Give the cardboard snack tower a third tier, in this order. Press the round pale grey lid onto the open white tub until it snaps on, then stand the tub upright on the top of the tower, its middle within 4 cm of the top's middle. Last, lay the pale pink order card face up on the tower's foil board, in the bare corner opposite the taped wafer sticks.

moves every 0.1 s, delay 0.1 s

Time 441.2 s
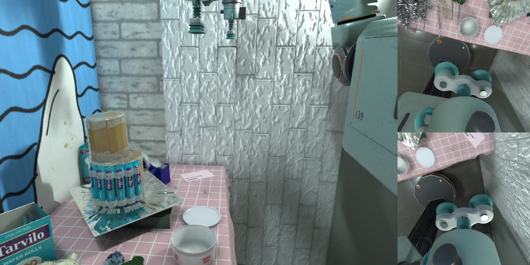C516 R529495500500600499511501599040e577425437 L502495397500600500510500600040e548437336

hold
R499505497
R498514493
R496526487
R493536482
R492543478
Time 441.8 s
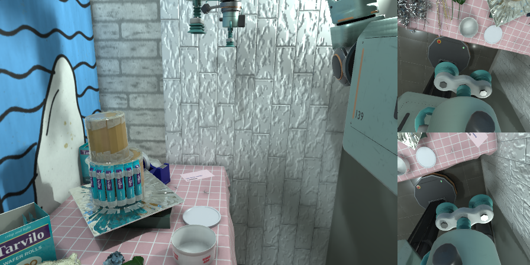C516 R527504497500600499511501599040e575425436 L502495397500600500510500600040e548437336

R492547476
R492548475
R492547476
R491547476
R491547476
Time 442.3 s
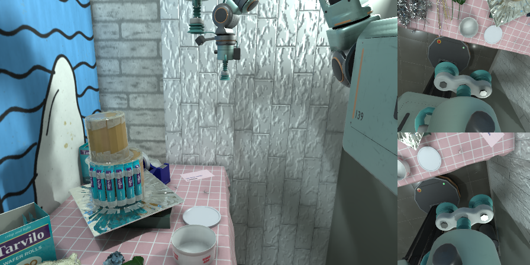C516 R522532482501600500511500599040e561430432 L502495397500600500510500600040e548437336

R491547476
R492548476
R492548477
R492548477
R491548476
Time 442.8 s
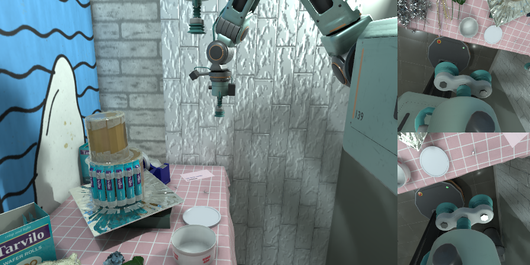C516 R518556471501600499511500599040e548438433 L502495397500600500510500600040e548437336

R491548475e466531494
R491548475
R491548475
R492548476
R493549477
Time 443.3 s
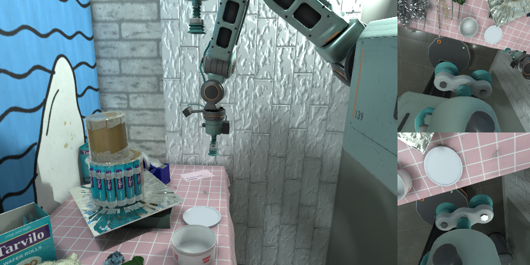C516 R513585456501600499511500599040e527460430 L502495397500600500510500600040e548437336

R494549479
R494549481
R495548484
R497547488
R498539492
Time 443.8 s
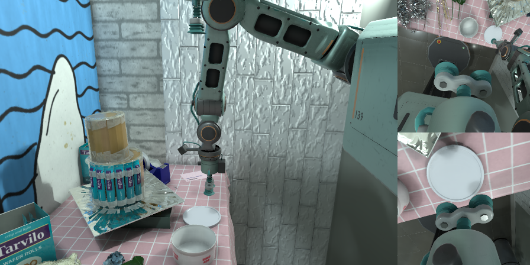C516 R510612447501600499511501599040e515483428 L502495397500600500510500600040e548437336

R499527496
R500514498
R500505499
hold
hold
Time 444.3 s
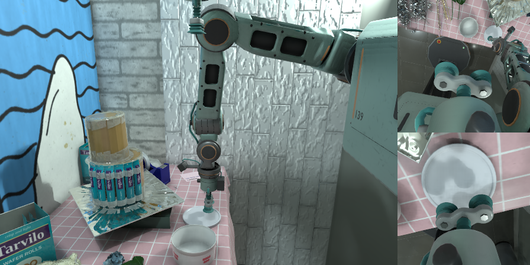C516 R509620446500600499511501599040e513491428 L502495397500600500510500600040e548437336

R501501500500500500460
R502508499
R502514498
R501516498
R500514498
R500512499
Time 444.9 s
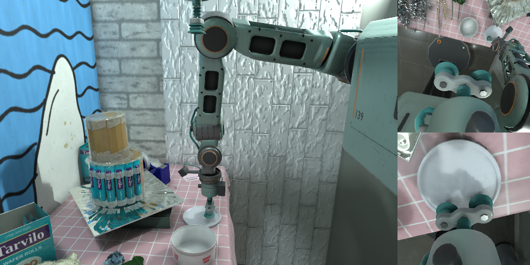C516 R510625445500600499511501599000e512495429 L502495397500600500510500600040e548437336

R500510500
hold
R500503500
hold
hold
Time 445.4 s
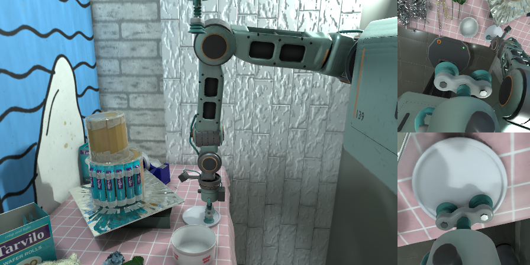C516 R510628445501600499511500599000e512499429 L502495397500600500510500600040e548437336

R504496500
R509487500
R517478497e503480490
R523473491e505475487
R516468481
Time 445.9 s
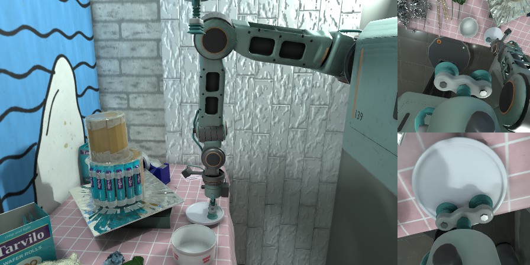C516 R514623444500600499511501599000e512494427 L502496397500600500510500600040e548437336

R503467472e511464484
R493476464e510470486
R487487458e507481493
R484495454e504490497
R482498452e502497496
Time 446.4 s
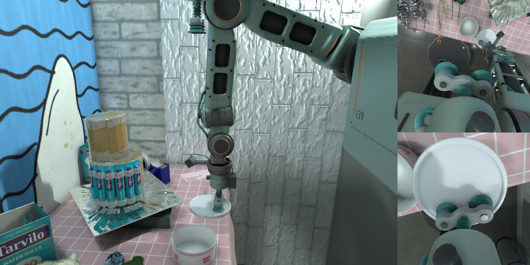C516 R514610425500600500511500599000e517478420 L502495397500600500510500600040e548437336

R482500452e500502491
R483501456e499506490
R486504468e497509497
R489505482e497509500
R494504493e498506500
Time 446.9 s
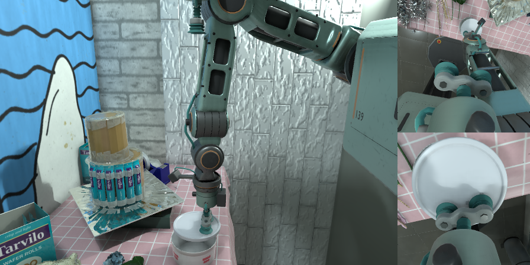C516 R506610405500600500511500599000e517480417 L502495397500600500510500600040e548437336

hold
hold
hold
hold
Re498502508
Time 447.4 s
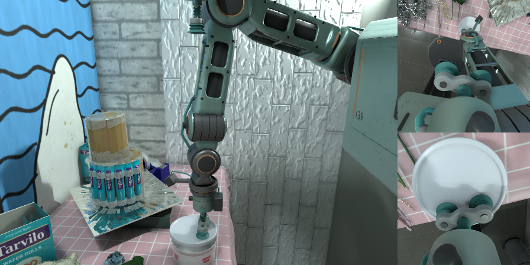C516 R504611403500600499511501599000e516482417 L502495397500600500510500600040e548437336

Re497504517 L500500500
R500501500e496507520
R501506499e495513517
R501511498e495515508
R501512498
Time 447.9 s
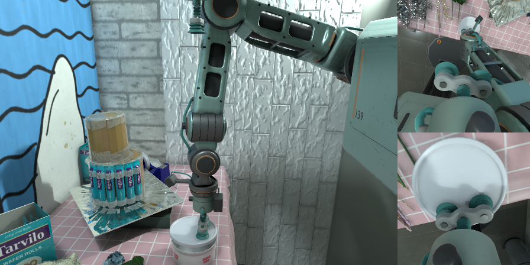C516 R505612403500600499511501599000e515485424 L502495397500600500510500600040e548437336

R500510499
R500509500
R500509500
R500511500
R500514500
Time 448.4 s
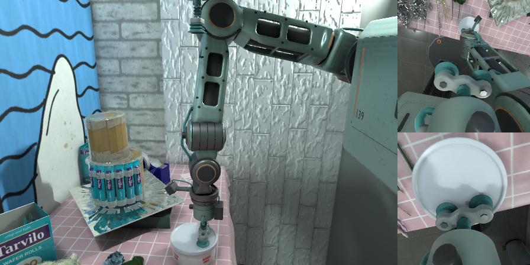C516 R505617402500600499511501599000e513490424 L502495397500600500510500600040e548437336

R500514500
hold
hold
hold
R500505501
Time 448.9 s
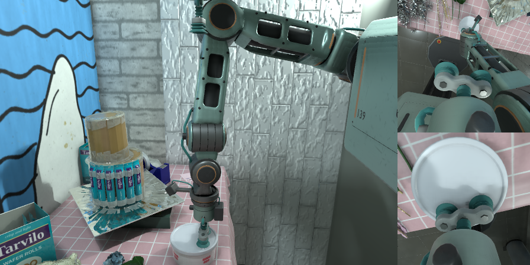C516 R505617402500600499511501599000e513490424 L503495397500600500510500600040e548437336

R500498501
R500489501
R500481500
R501480499
R501484499
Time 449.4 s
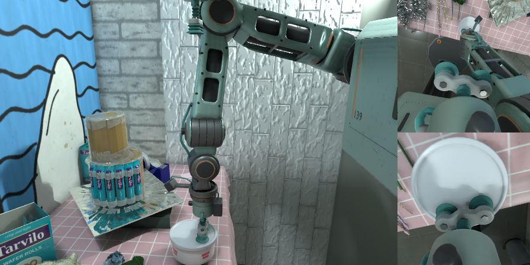C516 R505612403500600499511501599000e515484425 L502495397500600500510500600040e548437336

R500491500
R499497500
hold
hold
hold
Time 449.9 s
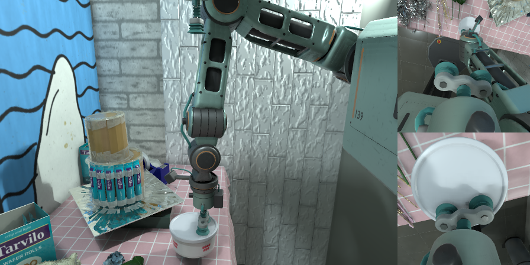C516 R505609402500600499511501599000e516482425 L502495397500600500510500600040e548437336

R498491505
R494481512
R490470518
R488461522
R488456526
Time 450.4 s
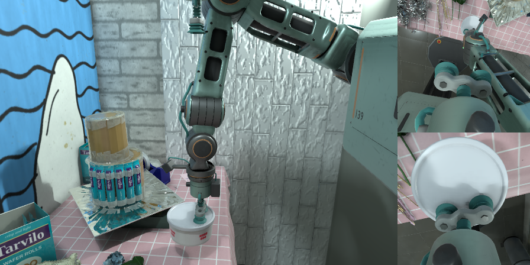C516 R502601407500600499511501599000e518475429 L502495397500600500510500600040e548437336

R488455527
R486455527
R485454526
R484452524
R484451523
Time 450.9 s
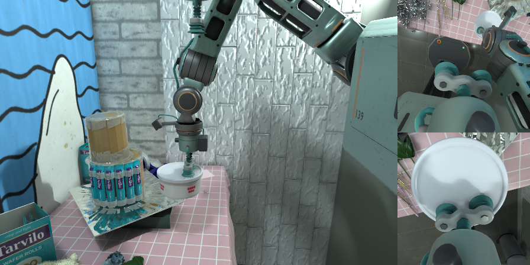C516 R494574423500600498511502599000e533453442 L502495397500600500510500600040e548437336

R484450523
R484450523
R484451521
R483451520
R481451519
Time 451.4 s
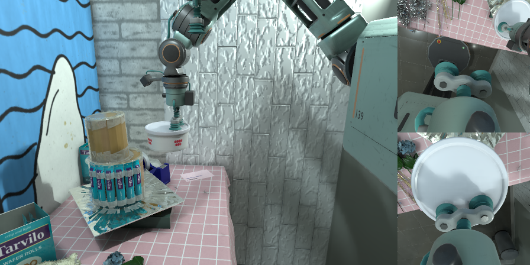C516 R485548435500600498511502599000e546442446 L502495397500600500510500600040e548437336

R478453518
R468461514
R458471511
R450486507
R446497504
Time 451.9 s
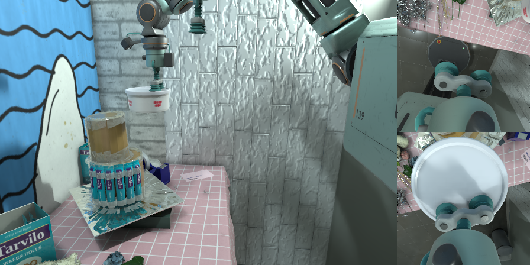C516 R471528442501600498511502599000e545442443 L502495397500600500510500600040e548437336

R446502503
R450503502
R462504501
R474504501
R487503500
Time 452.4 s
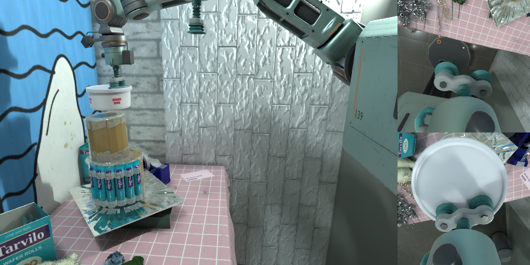C516 R445528445501600499511501599000e526461437 L502496397500600500510500600040e548437336

hold
hold
R500499500
hold
hold
